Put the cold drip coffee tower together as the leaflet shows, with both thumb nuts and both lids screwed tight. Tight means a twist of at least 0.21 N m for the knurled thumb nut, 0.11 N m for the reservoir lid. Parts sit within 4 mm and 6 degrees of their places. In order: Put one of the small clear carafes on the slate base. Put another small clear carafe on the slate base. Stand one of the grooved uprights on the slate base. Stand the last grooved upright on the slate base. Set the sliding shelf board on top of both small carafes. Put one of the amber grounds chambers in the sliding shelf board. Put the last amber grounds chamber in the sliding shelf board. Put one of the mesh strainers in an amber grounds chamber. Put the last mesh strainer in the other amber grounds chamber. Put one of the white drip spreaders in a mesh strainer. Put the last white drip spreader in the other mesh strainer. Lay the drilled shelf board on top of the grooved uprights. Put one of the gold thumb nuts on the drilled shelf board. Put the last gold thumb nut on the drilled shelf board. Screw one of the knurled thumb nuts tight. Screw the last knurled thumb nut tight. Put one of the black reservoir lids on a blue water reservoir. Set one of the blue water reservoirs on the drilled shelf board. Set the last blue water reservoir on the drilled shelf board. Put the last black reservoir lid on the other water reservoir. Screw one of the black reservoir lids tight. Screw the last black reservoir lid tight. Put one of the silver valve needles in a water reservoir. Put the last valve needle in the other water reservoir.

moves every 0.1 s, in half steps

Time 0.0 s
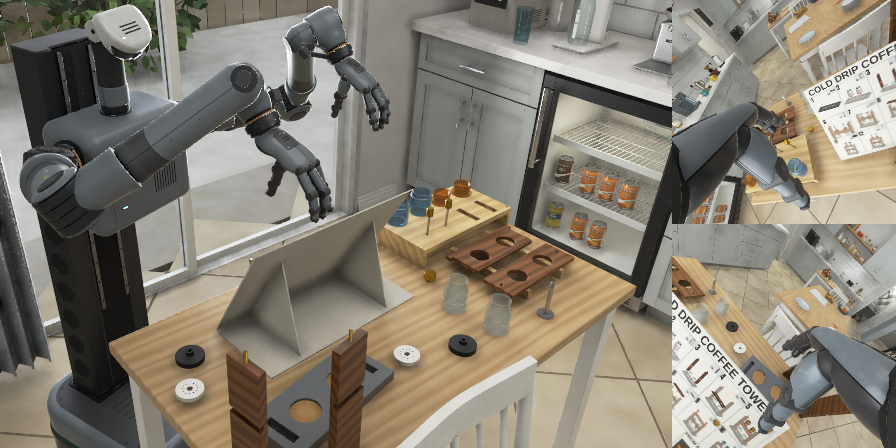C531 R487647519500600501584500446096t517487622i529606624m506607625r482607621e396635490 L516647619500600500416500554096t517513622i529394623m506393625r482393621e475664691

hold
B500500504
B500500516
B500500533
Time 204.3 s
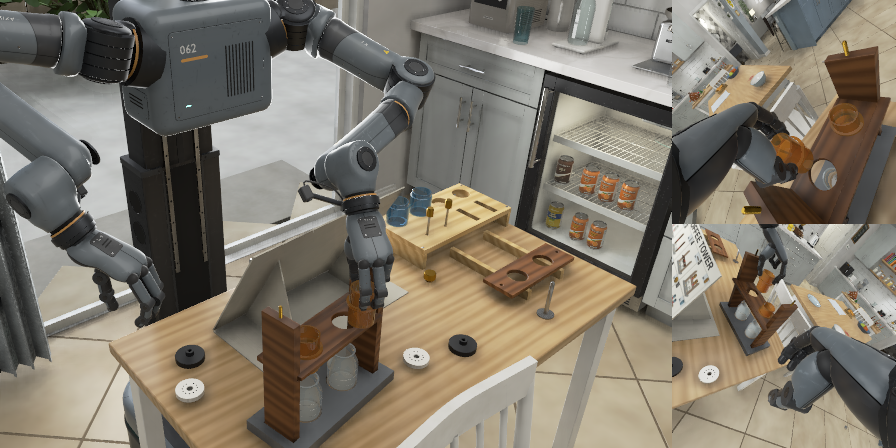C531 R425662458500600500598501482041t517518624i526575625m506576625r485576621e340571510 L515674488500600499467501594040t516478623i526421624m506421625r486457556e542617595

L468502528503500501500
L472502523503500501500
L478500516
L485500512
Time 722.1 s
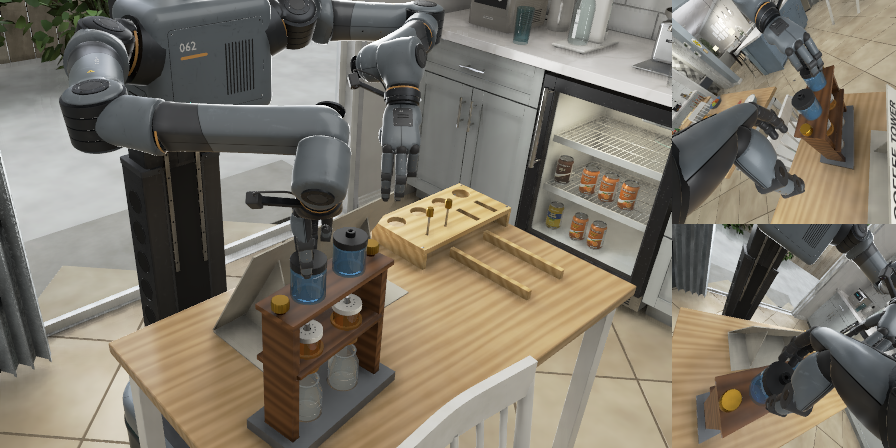C531 R492646471500600499496501600054t517510624i527580625m506582624r487540566e416593480 L528638522500600500501500600073t517498623i528409624m506409624r487460566e551594633

R500510500500502500500t502531495i499487498m500486497r500500497
R501514502500516500500t502532494i499485498m500485497
R501512502500532500500t503533493i499483497m500484496r500500497
R501512502503540501500r500500497
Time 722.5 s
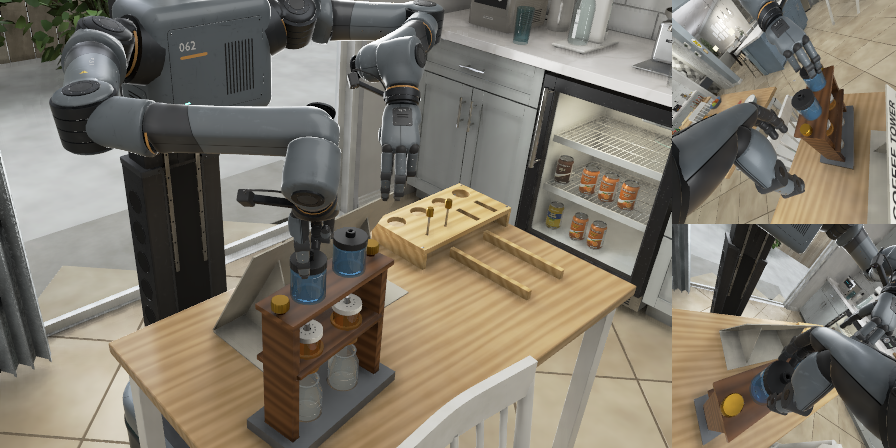C531 R492646472500600499511501599051t516512623i526578625m506580624r487540562e413594479 L528638522500600500501500600073t517498623i528409624m506409624r487460566e551594633

R501512502503540501500
R501512502502540499500r500500497
R501514502502542499500
R501514502502542499500
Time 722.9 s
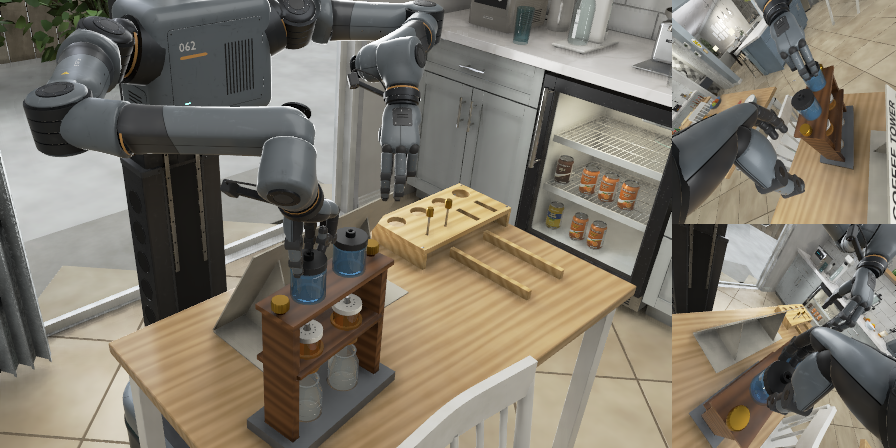C531 R492647472500600499541500591051t516512623i526578624m506580624r487540559e404594478 L528638522500600500501500600073t517498623i528409624m506409624r487460566e551594633

R501512502503540501500t504533493r500501498
R500514500503540501500
R502514499500540500500
R501514502500540500500r500501499
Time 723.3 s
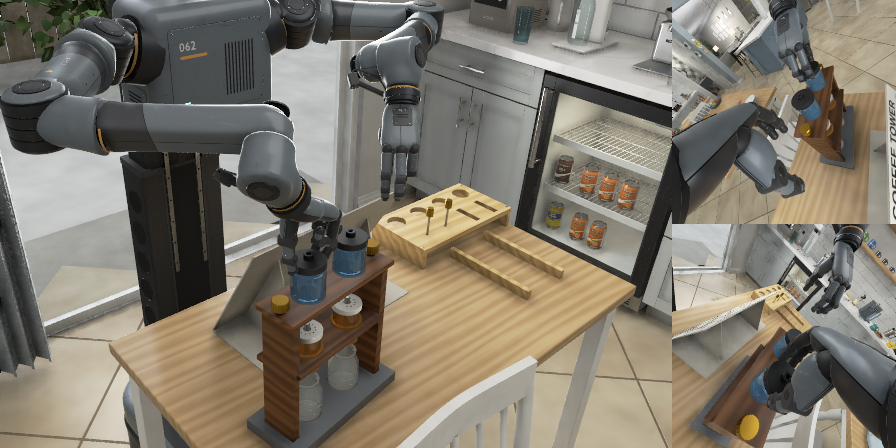C531 R492647472500600499565501576051t516512624i526578624m506580624r487541557e396594478 L528638522500600500501500600073t517498623i528409624m506409624r487460566e551594633

R500514500503542501500
R502514499503542501500
R502514499502540499500
R500514500502540499500
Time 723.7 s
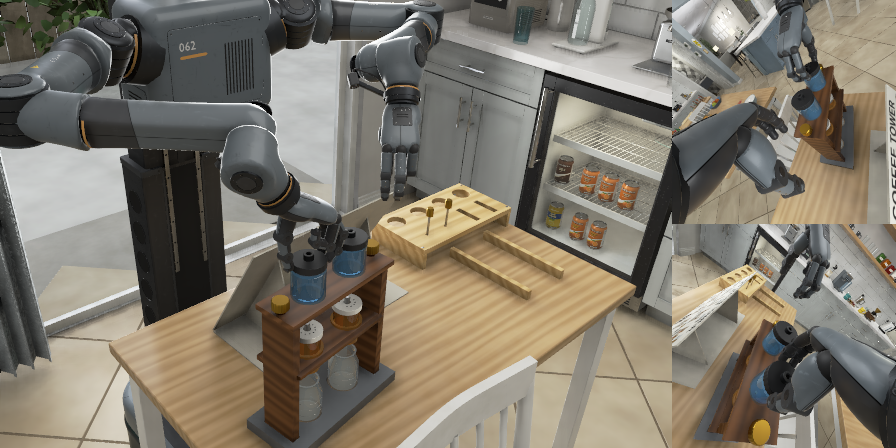C531 R493647472500600500585500553051t516512624i526578624m506580624r487542557e389592478 L528638522500600500501500600073t517498623i528409624m506409624r487460566e551594633

R500514500500540500500
R502514499501542502500
R500516500503542501500
R500516500502540499500
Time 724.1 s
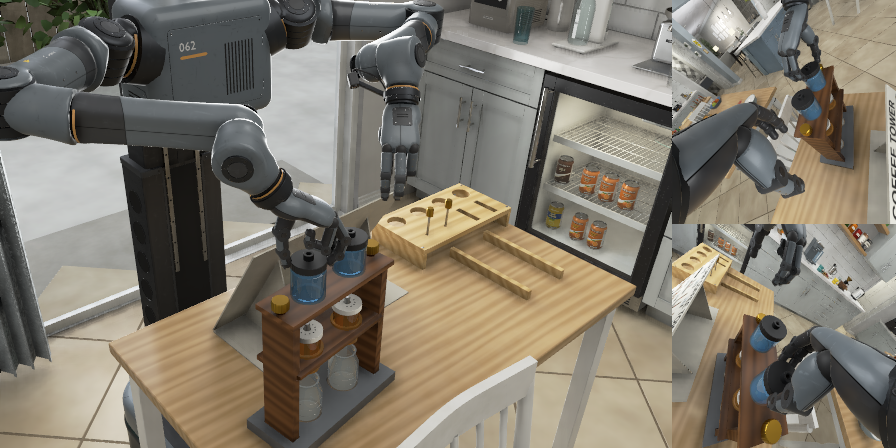C531 R493647473500600500597500525051t516512624i526578624m506580624r487542557e383589479 L528638522500600500501500600073t517498623i528409624m506409624r487460566e551594633

R500514500500540500500
R500516500501540502500
R502516499503540501500
R500516500502542499500
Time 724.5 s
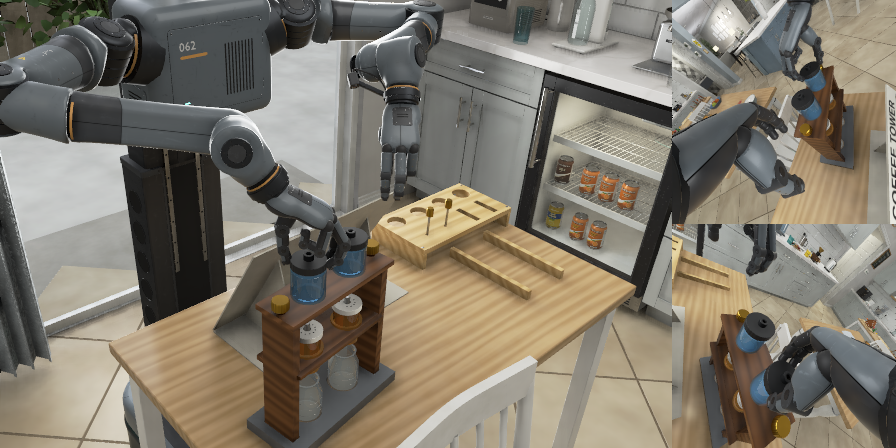C531 R493647473500600500600500495051t516512624i526578624m506580624r487542557e380588479 L528638522500600500501500600073t517498623i528409624m506409624r487460566e551594633

R500516500500542500500
R500516500501540502500
R499516498503540501500
R499516498503542501500
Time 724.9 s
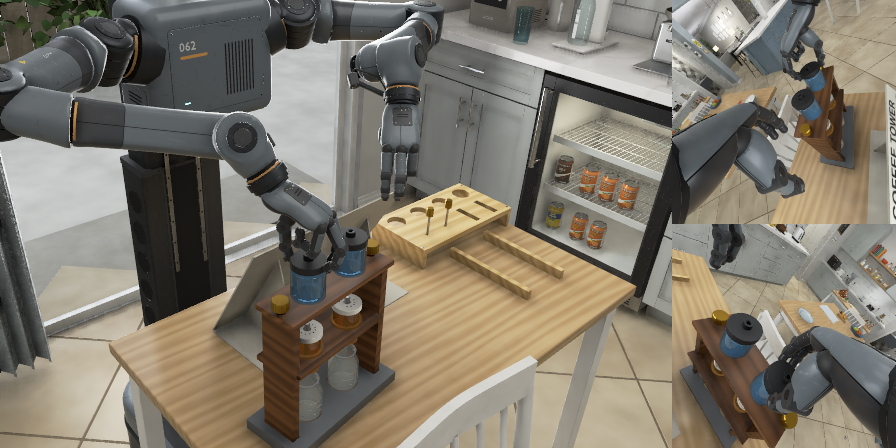C531 R494647472501600500594499466050t516512624i526578624m506580624r487542557e380590480 L528638522500600500501500600073t517498623i528409624m506409624r487460566e551594633

R499516498501542502500
R499516498501542502500
R499516498501540502500t505533492m500485497r500501499
R499518498501540502500
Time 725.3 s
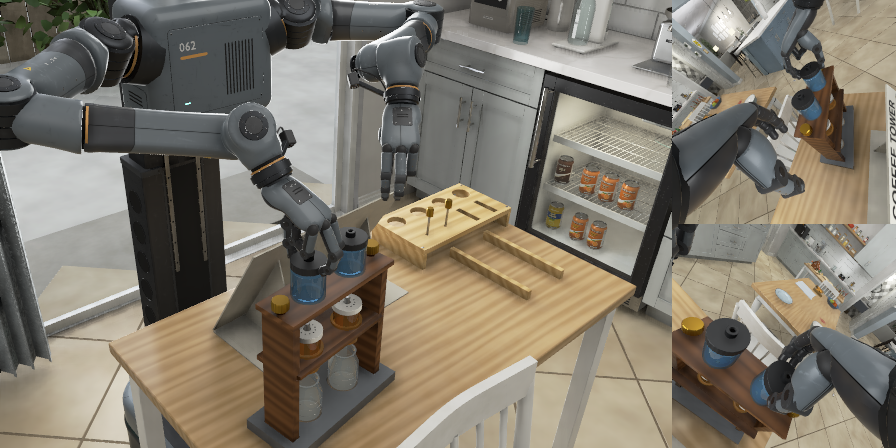C531 R494647472501600500580499439050t516512623i526578624m506580624r486543556e382593479 L528638522500600500501500600073t517498623i528409624m506409624r487460566e551594633

R499516498501540502500
R499516498503542501500
R501516497503542501500
R500516500501540502500
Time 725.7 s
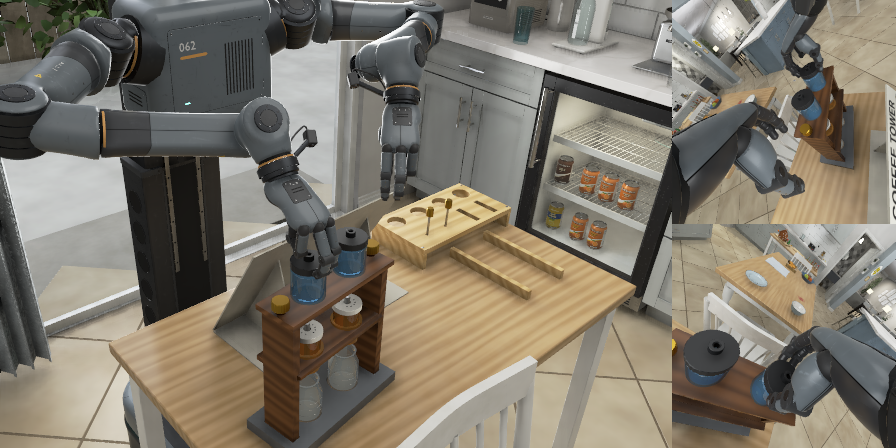C531 R494647472501600500558499418050t517512623i526578624m506580624r486543556e387596478 L528638522500600500501500600073t517498623i528409624m506409624r487460566e551594633

R500516500501540502500
R499516498501542502500
R499516498503542503500
R499516498503542503500
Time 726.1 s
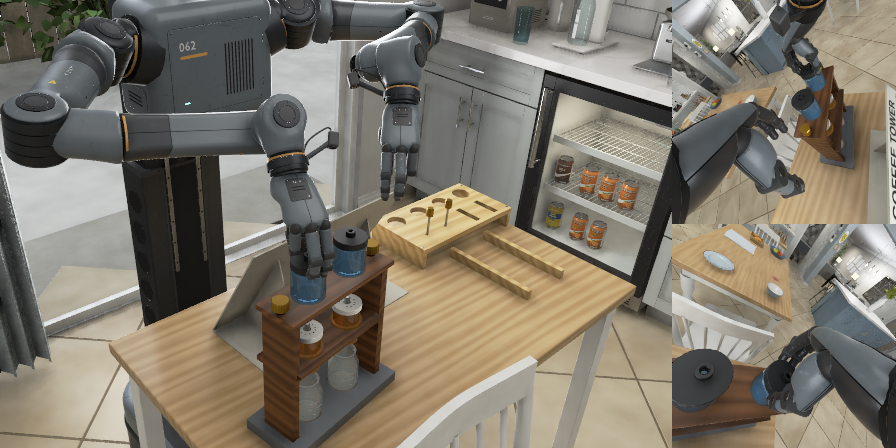C531 R494647471502600500531499405050t517513623i526578624m506580624r486543556e394599478 L528638522500600500501500600073t517498623i528409624m506409624r487460566e551594633

R499516498503540503500
R499516498501540502500
R499518498501542502500
R499516498503542503500
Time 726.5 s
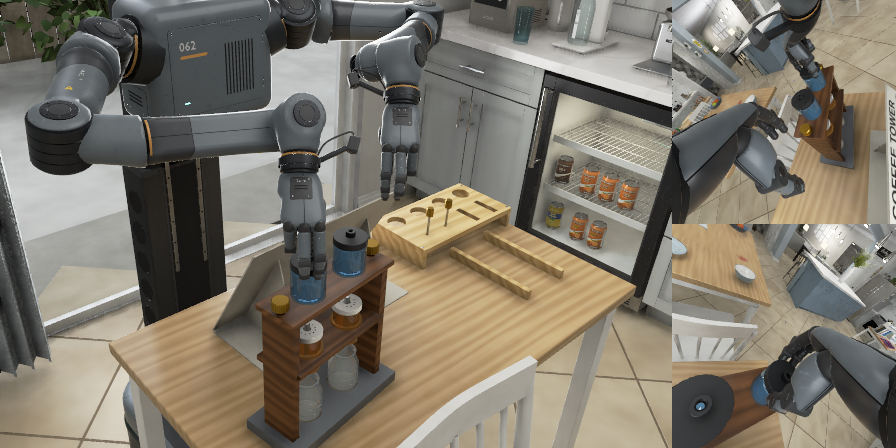C531 R494648471502600499501499400050t517513623i526578624m506580624r486543556e402602479 L528638522501600500501500600073t517498623i528409624m506409624r487460566e551594633

R499516498503538503500
R499516498503524501500
hold
hold
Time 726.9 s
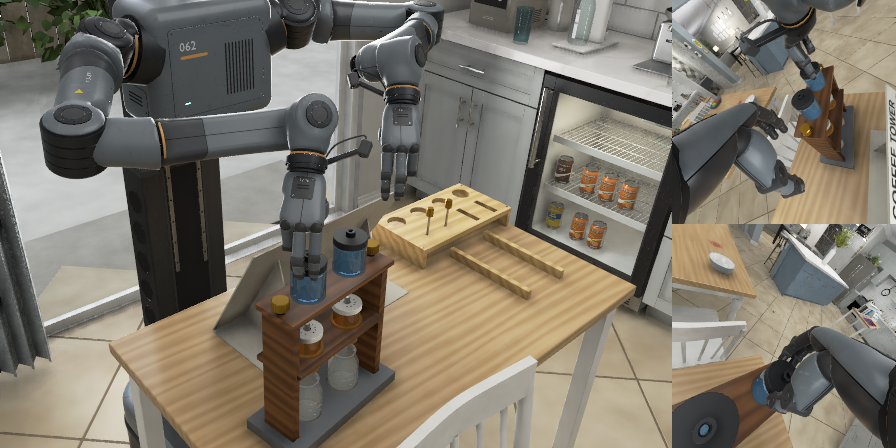C531 R494648471502600499487499401050t517513623i526578624m506580624r486543556e407603479 L528638522500600500501500600073t517498623i528409624m506409624r487460566e551594633

R501502497500500500500t502525496i499488499m500488498
Rt500508500i500496500m500496500
Rt500499500i500501500m500501500
Rt500499500
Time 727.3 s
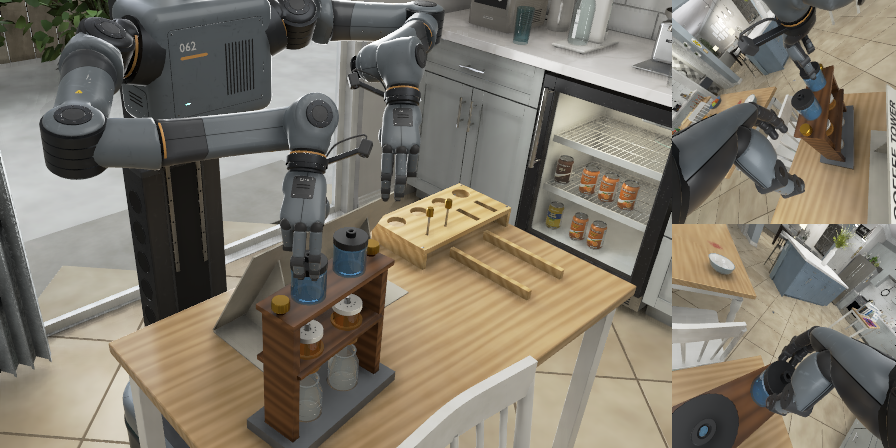C531 R494647471502600499487499401054t517510623i527580625m506581624r486543556e407603479 L528638522500600500501500600073t517498623i528409624m506409624r487460566e551594633

Rt501499500i500502500m500502500
Rt501499500i500502500m500502500
Rt500495500i501506500m500506500r500499502
Rt500490500i501510500m500511500r500499505
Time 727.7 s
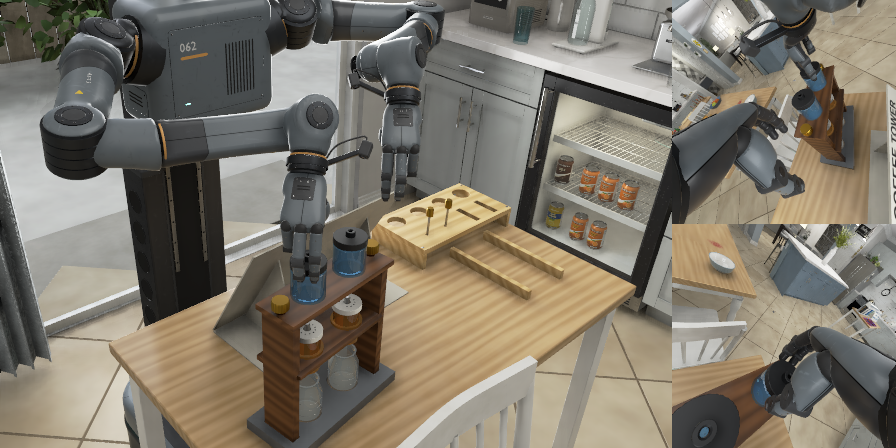C531 R494648471502600499487499401062t517507623i527584625m506586624r486542557e407604479 L528638522500600500501500600073t517498623i528409624m506409624r487460566e551594633

Rt500492500m500508500r500499506
Rt500497500m500503500r500499505
R498500501500498500500i500502500r500499505
R499502503503490501500r500499504
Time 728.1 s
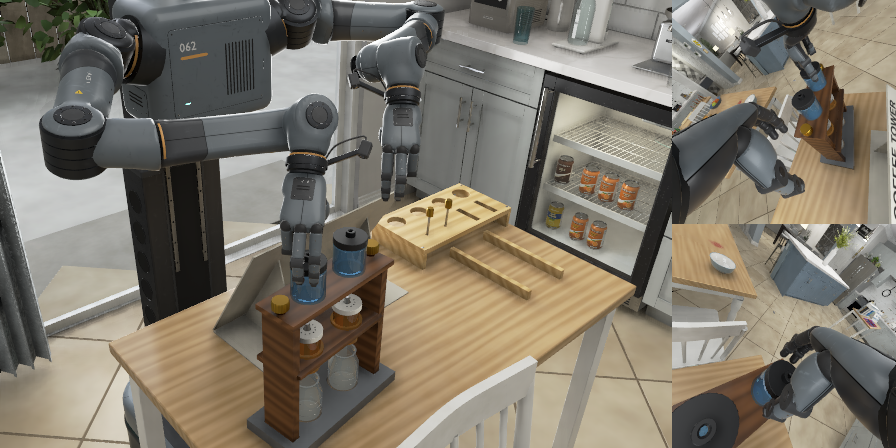C531 R494648471502600499488499401073t517501623i528591625m506591624r487541564e407603479 L528638522500600500501500600073t517498623i528409624m506409624r487460566e551594633

R499504503503478503500r500499503
R499502503501460502500
R499500503500446500500r500500501
R499500503500440500500
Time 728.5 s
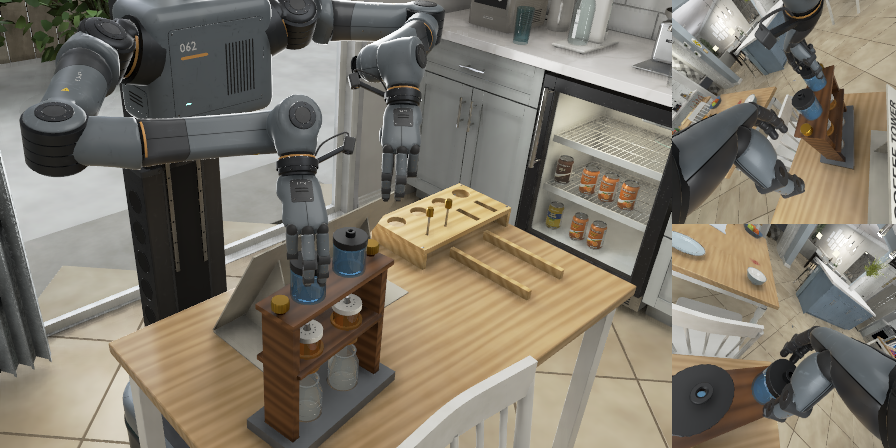C531 R494648471500600500520500402073t517502623i528591625m506591624r487540566e400602478 L528638522500600500501500600073t517498623i528409624m506409624r487460566e551594633

R498500501499438498500e442480497
R498498501499438498500
R499498503502438499500
R499498503502438499500
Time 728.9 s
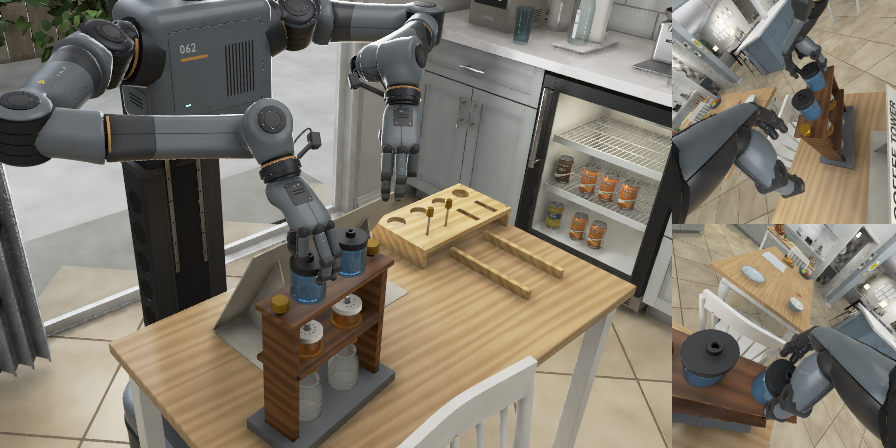C531 R494648472500600500562500422073t517502623i528591625m506591624r487540567e388598478 L528638522500600500501500600073t517498623i528409624m506409624r487460566e551595633

R498500501500440500500
R498500501499440498500
R499500503501438497500e472476506
R499500503502438499500
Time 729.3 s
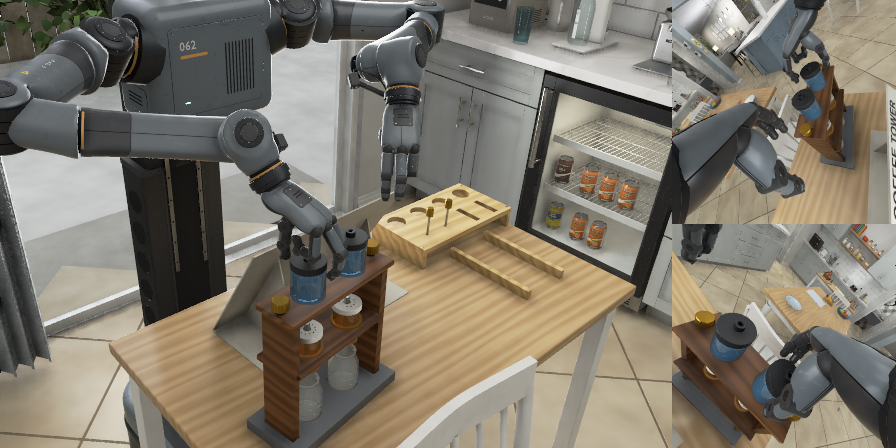C531 R494648472500600500591500458073t517502623i528591625m506591624r487540567e381595480 L528637522500600500501500600073t517498623i528409624m506409624r487460566e551594633

R498500501500440500500
R498502501500440500500
R499498498502440499500
R497498499502438499500
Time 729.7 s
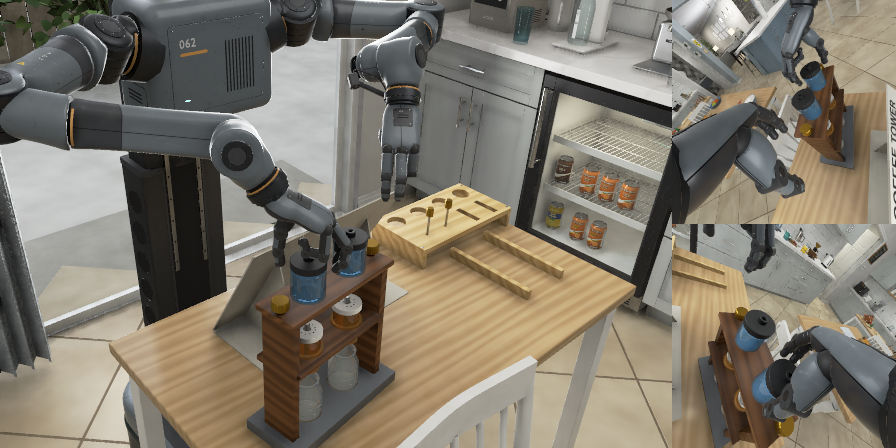C531 R493648472500600501600500502073t517502623i528591625m506591624r487540567e380591480 L528638522500600500501500600073t517498623i528409624m506409624r487460566e551594633

R498498501500438500500
R498498501500438500500
R498498501500438500500
R497500499500438500500
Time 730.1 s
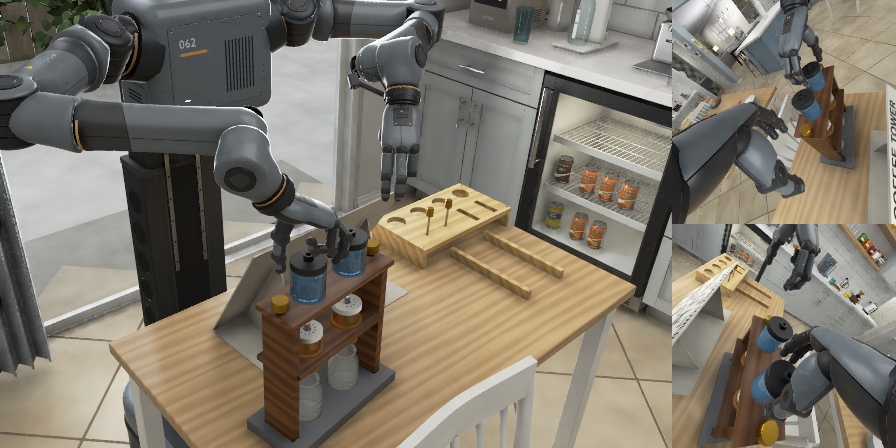C531 R493648472500600500589500546073t517502623i528591625m506591624r487540567e385592479 L528638522500600500501500600073t517498623i528409624m506409624r487460566e551594633

R497502499500438500500
R497502499500438500500
R499500498499440503500
R499500498499440503500
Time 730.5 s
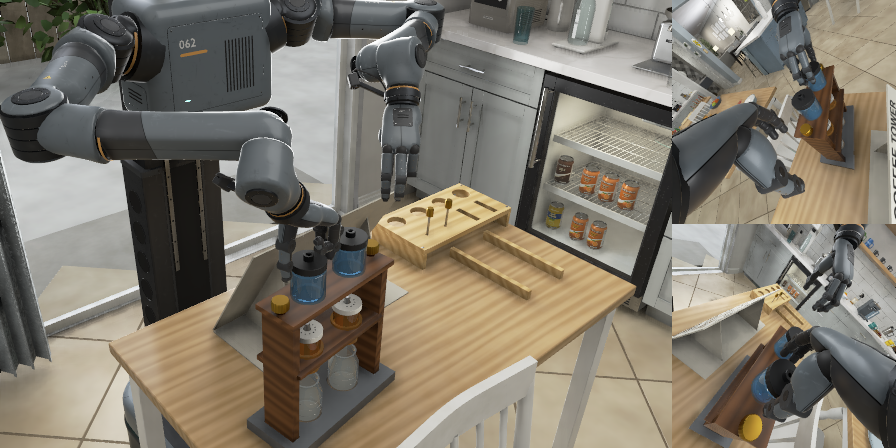C531 R492648472500600500559500581073t517502623i528591625m506591624r487540567e395597478 L528638522500600500501500600073t517498623i528409624m506409624r487460566e551594633

R500500500500438500500
R498500501500440500500
R499500498498438501500
R499500496498438501500
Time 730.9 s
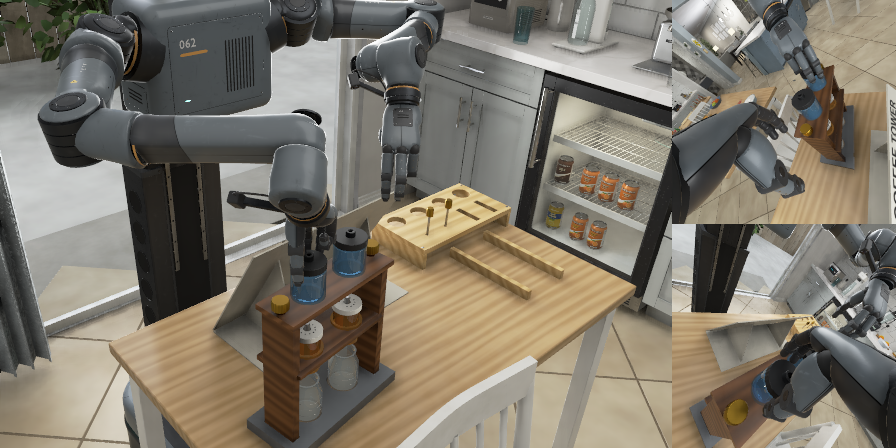C531 R492648472501600500517499599073t517502623i528591625m506591624r487540567e408598479 L528638522500600500501500600073t517498623i528409624m506409624r487460566e551594633

R499500498498442501500e558492509
R500500500499466503500
R500498500499488503500
hold
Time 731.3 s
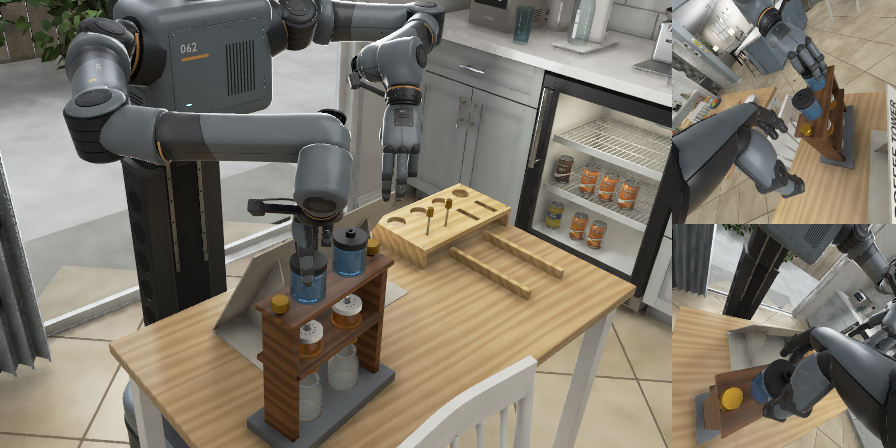C531 R492648472500600500495500600073t517502623i528591625m506591624r487540567e417597480 L528638522500600500501500600073t517498623i528409624m506409624r487460566e551595633

hold
hold
hold
R500494500t500506500i500495500m500495500
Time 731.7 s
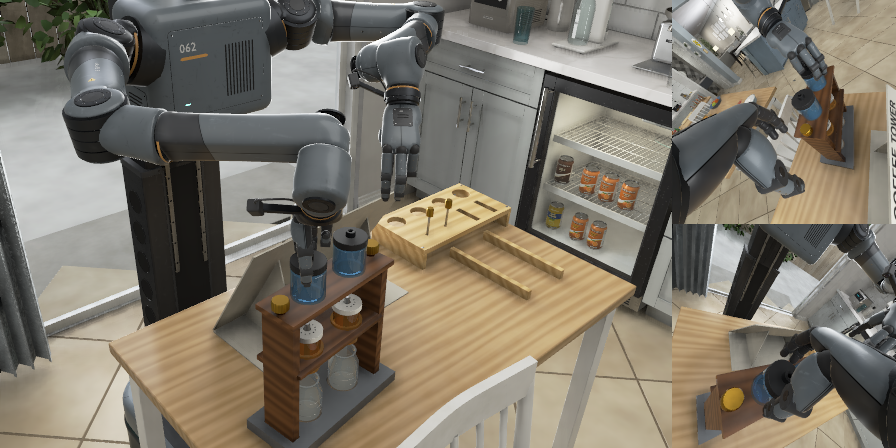C531 R492648472500600500495500600073t517502623i528591625m506591624r487540567e417597481 L528638522500600500501500600073t517498623i528409624m506409624r487460566e551595633

R498488501
R498488501t500506500i500495500m500495500
Rt500505500i500495500m500495500
Rt500505500i500495500m500495500
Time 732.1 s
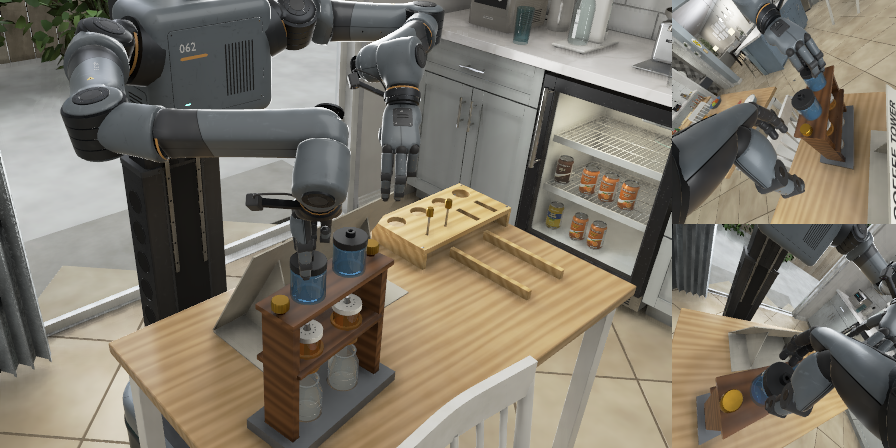C531 R491646472500600500495500600059t517509623i527584625m506584624r487540567e416597480 L528638522500600500501500600073t517498623i528409624m506409624r487460566e551595633

Rt500505500i500495500m500495500
Rt500505500i500495500m500495500
Rt500499500i500495500m500501500
Ri500495500m500501500
Rt500505500i500498500m500497500
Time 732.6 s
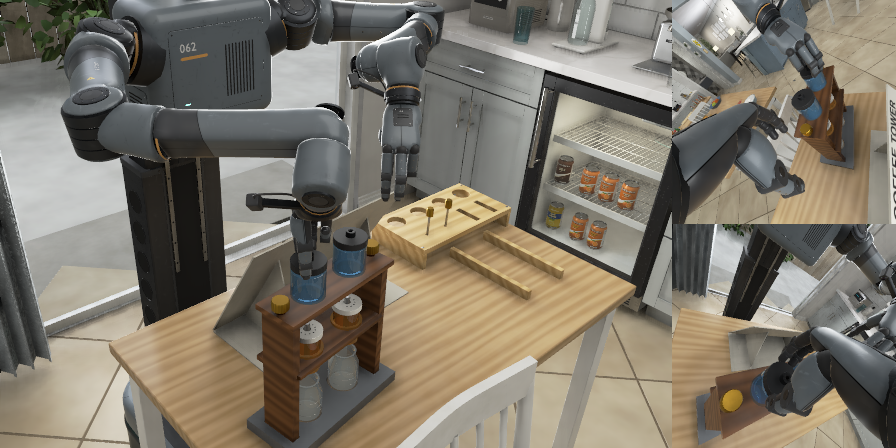C531 R491646472500600500495500600054t517510623i526578625m506583624r487540567e416597480 L528638522500600500501500600073t517498623i528409624m506409624r487460566e551595633

Rt501519498i500494499m500491498r500500498
R500502500t502531495i499488498m500486497r500500497
R500508500t502533493i499485497m500485496
R500512500500506500500t502533492i499484497m500483496r500500497
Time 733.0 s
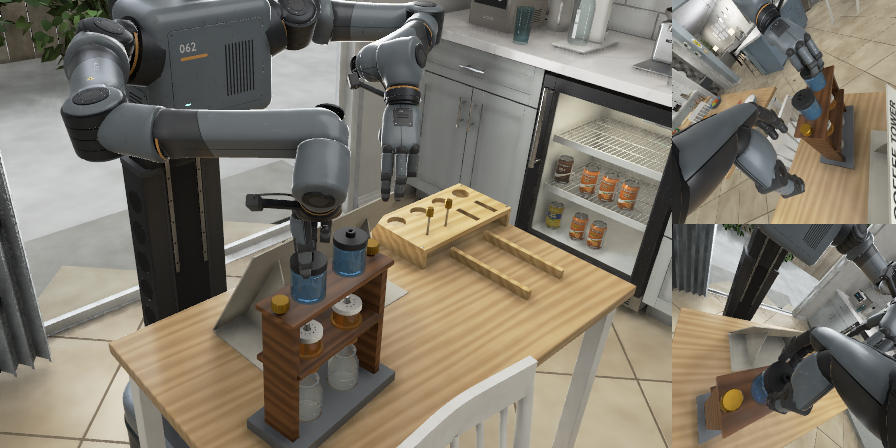C531 R491646471500600500495500600050t517513623i526578624m506581624r487540564e416597480 L528638522500600500501500600073t517498623i528409624m506409624r487460566e551595633

R501514502500522500500r500500497
R501514502500536500500
R500514500500540500500t503533493r500500497
R500516500501542502500
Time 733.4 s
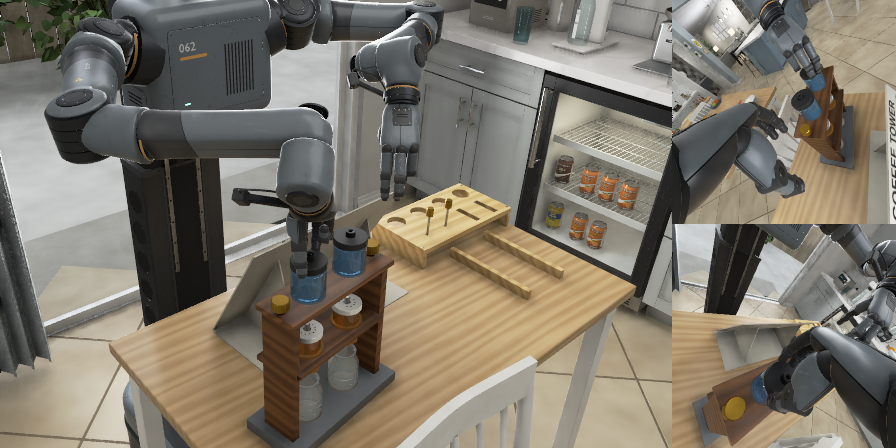C531 R491647472500600499517501599049t517513623i526577624m506580624r487541561e410597479 L528638522500600500501500600073t517498623i528409624m506409624r487460566e551595633

R502516499501542502500
R502516499502542499500r500501498
R502516499502542499500
R502516499501542502500
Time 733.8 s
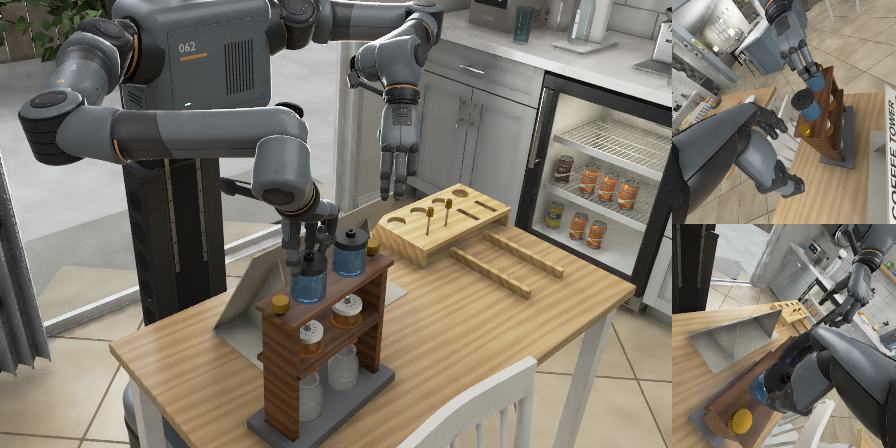C531 R492647472500600500546500589049t517513623i526577624m506580624r487541558e401598478 L528638522500600500501500600073t517498623i528409624m506409624r487460566e551595633

R502516499501542502500r500501498
R501516497503542501500
R501516497502542499500
R501516497500544500500
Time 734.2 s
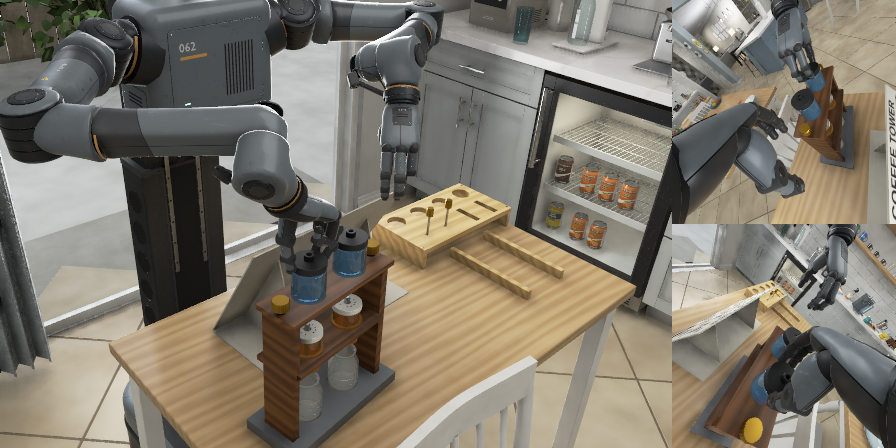C531 R492647473500600500571500571049t517513623i526577624m506580624r486542556e393597478 L528638522500600500501500600073t517498623i528409624m506409624r487460566e551595633

R499518498501544502500
R499518498503542501500
R501518497503542501500
R501518497501542502500
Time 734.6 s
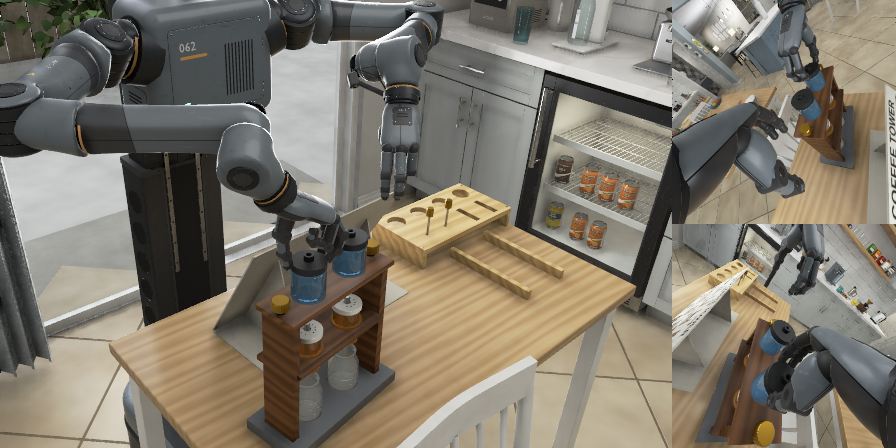C531 R493647473500600500589500545049t517513623i526577624m506580624r486542556e386595478 L528637522500600500501500600073t517498623i528409624m506409624r487460566e551595633

R501518496500542500500
R499518496502542499500
R499518496503542501500
R501518496503542501500
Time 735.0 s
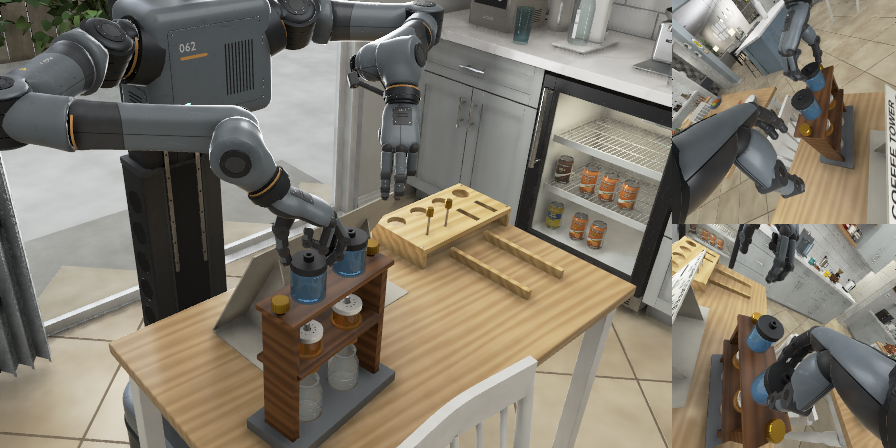C531 R493647473500600500599500516049t517513623i526577624m506580624r486542556e381593479 L528637522500600500501500600073t517498623i528409624m506409624r487460566e551595633

R501518496501542502500
R499518496501542502500
R499520496502544499500
R498520494502544499500
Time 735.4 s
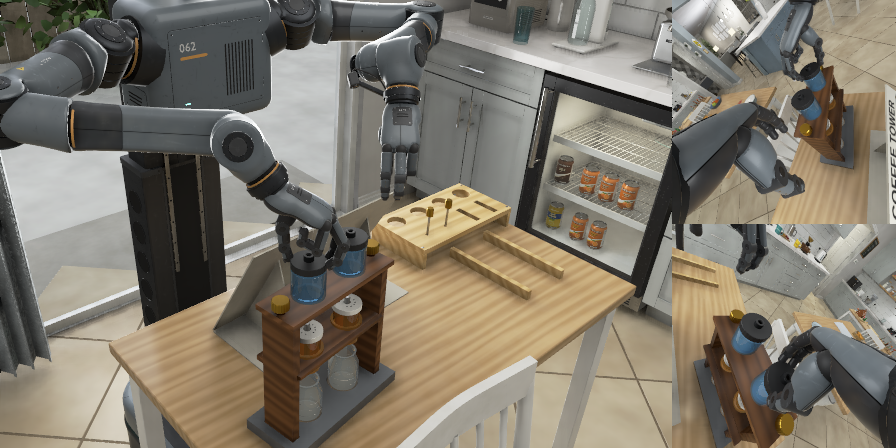C531 R493647473501600500599499485049t517513623i526577624m506580624r486542556e379594480 L528638522500600500501500600073t517498623i528409624m506409624r487460566e551595633

R498520494501542502500
R498520494501542502500
R498520494501542502500
R498520494503544501500
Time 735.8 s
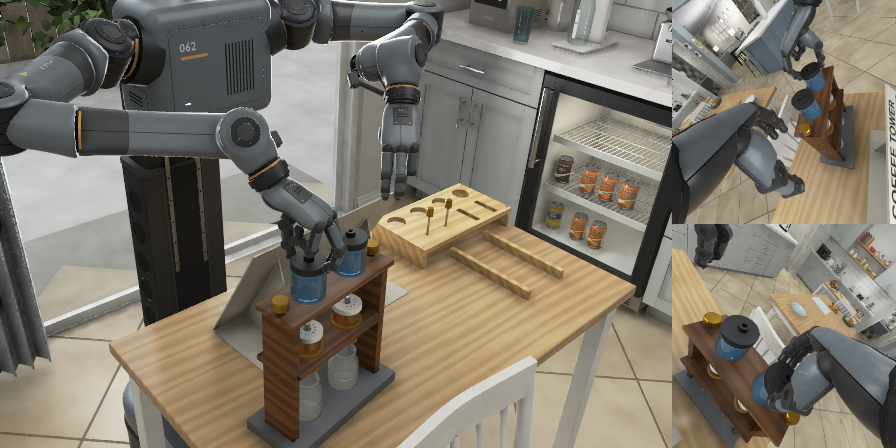C531 R494647473501600500590499456049t517513623i526577624m506580624r486542556e380596480 L528638522500600500501500600073t517498623i528409624m506409624r487460566e551595633

R498520494503544501500
R498520494501544502500
R496520495501544502500
R496520495501542502500
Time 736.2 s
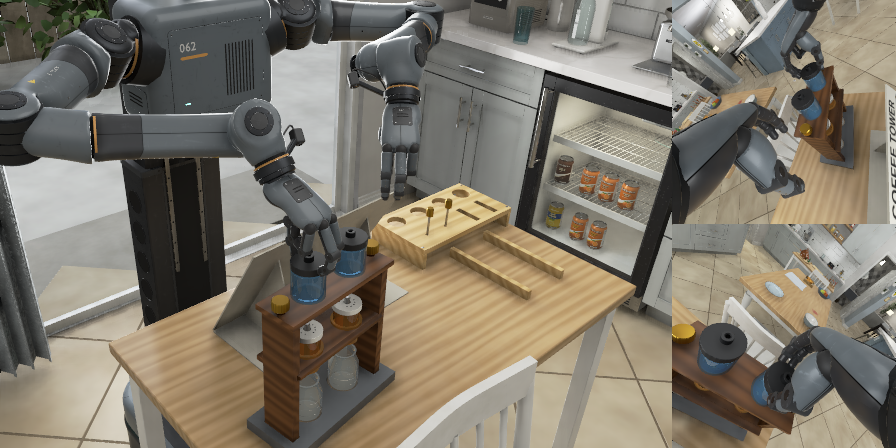C531 R494647473501600500572499430049t516513623i526577624m506580624r486542556e385599479 L528638522500600500501500600073t517498623i528409624m506409624r487460566e551595633

R496518495501542502500
R499520496501544502500t506533493r500501500
R499520496501544502500
R497520497503540501500
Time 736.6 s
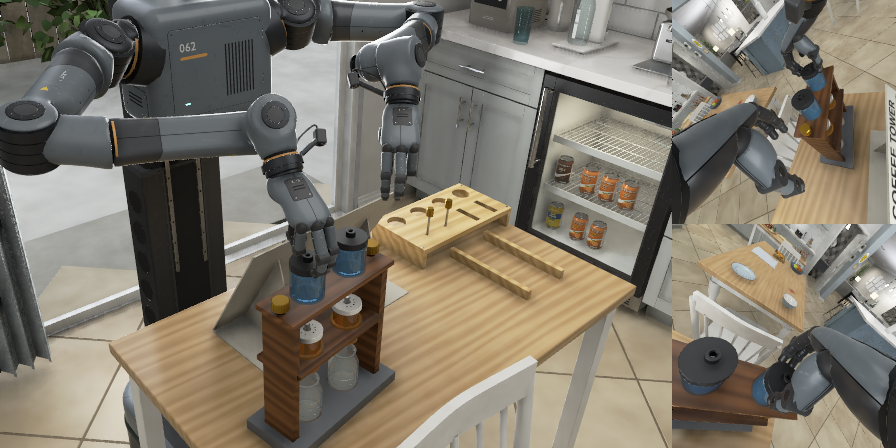C531 R494647472501600500548499412049t516513623i526577624m506580624r486543556e391603479 L528638522500600500501500600073t517498623i528409624m506409624r487460566e551595633

R496520495501530502500t503533493
R497518497501522502500
R497518497501516502500
R497520497501516502500
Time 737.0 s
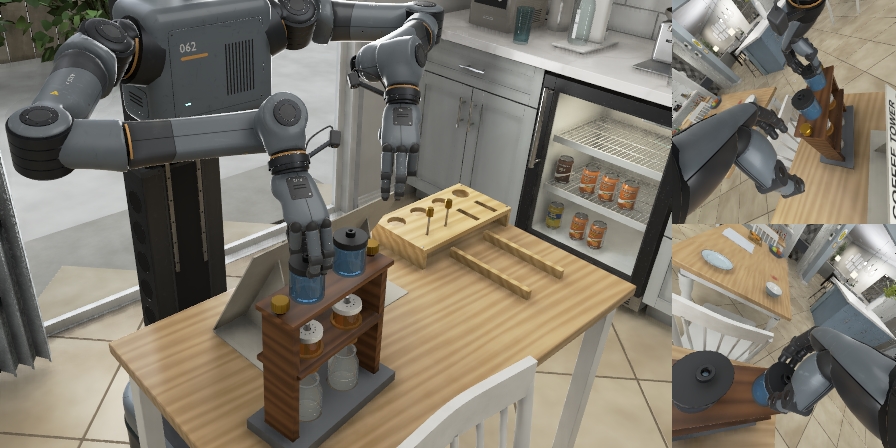C531 R494647472502600500532499405049t515513623i526577624m506580624r486543556e395604479 L528638522500600500501500600073t517498623i528409624m506409624r487460566e551595633

R497520497501516502500
R497520497503518501500
R496518495503528503500
R494520496501536504500
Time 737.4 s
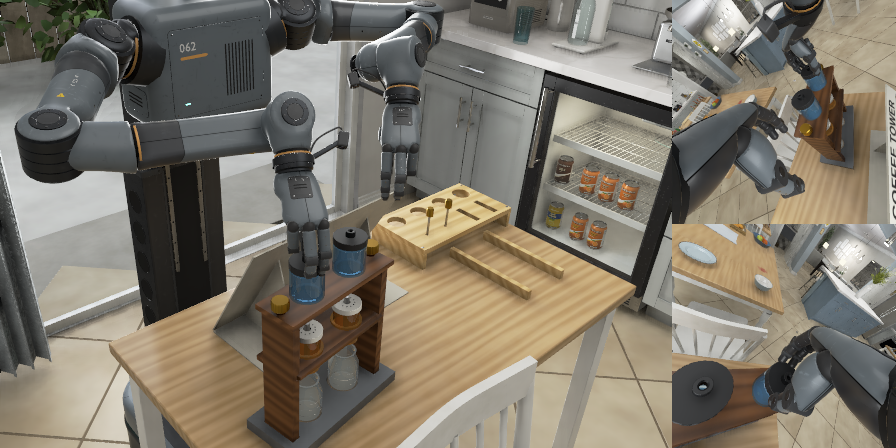C531 R494647472502600500518500402049t515513623i526576624m506580624r486543556e399606479 L528638522500600500501500600073t517498623i528409624m506409624r487460566e551595633

R497520497501530502500
R497518497501520502500
R495518498501516502500
R495520498501516502500
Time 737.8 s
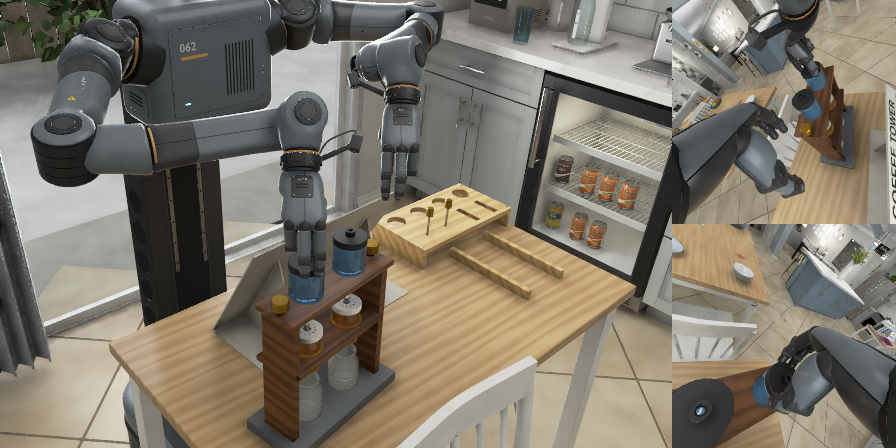C531 R494647471501600499502499400049t514513623i526576624m506581624r486543556e403607480 L528638522500600500501500600073t517498623i528409624m506409624r487460566e551595633

R497518497503516501500
R501502497500496500500t507533493
hold
hold
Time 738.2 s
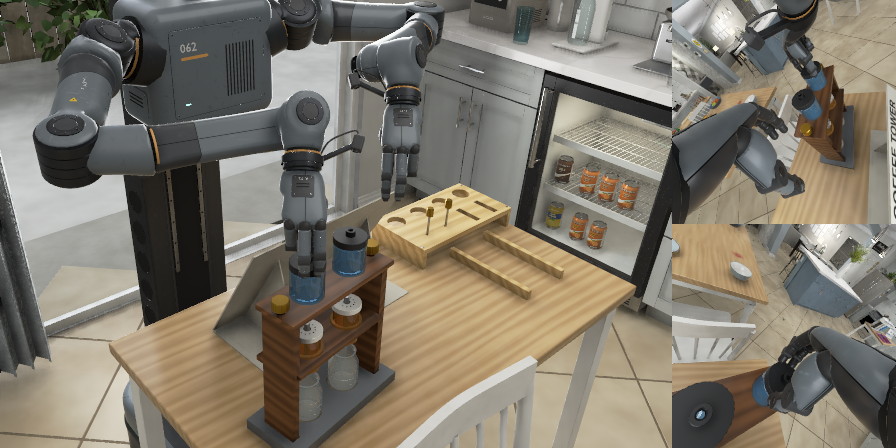C531 R495647471502600500501500400049t516513623i526576624m506580624r486543556e404607480 L528638522500600500501500600073t517498623i528409624m506409624r487460566e551595633

R497504499500500500500
R500504500
Le499512498
Le498540494
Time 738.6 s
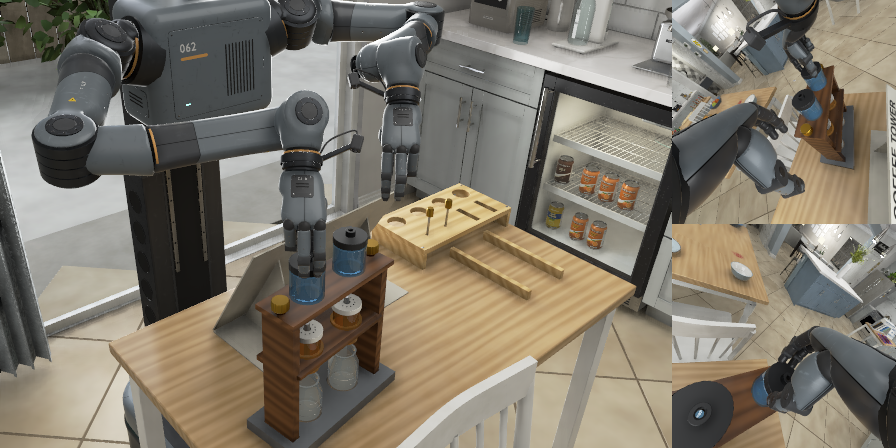C531 R494647471502600500502500400048t517513623i526576624m506580624r486543556e403607480 L528638522500600500501500600073t517498623i528409624m506409624r487460566e551596633

Le495562493
Le490574489
Rt503532492 Le485576486
Le481580481
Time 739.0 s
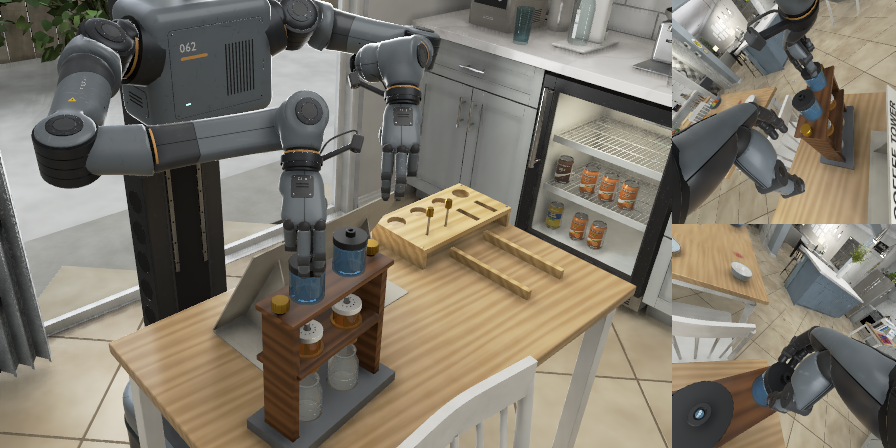C531 R494647471501600500502500400048t517513623i526576624m506580624r486543556e403607480 L528637522500600500501500600073t517498623i528409624m506409624r487460566e549610631

Le477582476
Le474574475
hold
hold
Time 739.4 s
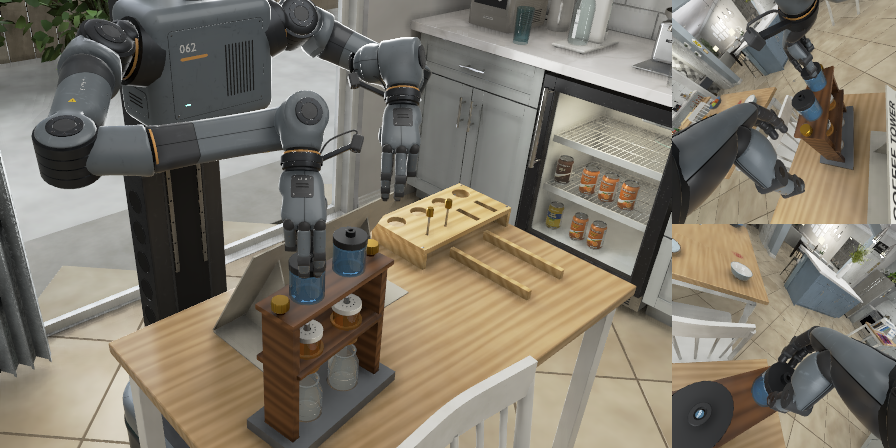C531 R494647471502600500502500400048t517514623i526576624m506580624r486543556e404607480 L528638522500600500501500600073t517498623i528409624m506409624r487460566e545624627

hold
R499504498t502527495i499487498m500486497 L505502507t500497500i500503500m500502500
R499502498t501512499i500495499m500494499 L512504515500502500500t500492500i499508500m500508500
R499496498500498500500t500499500i500501500m500501500 L521508524t500487500i499513500m500512500
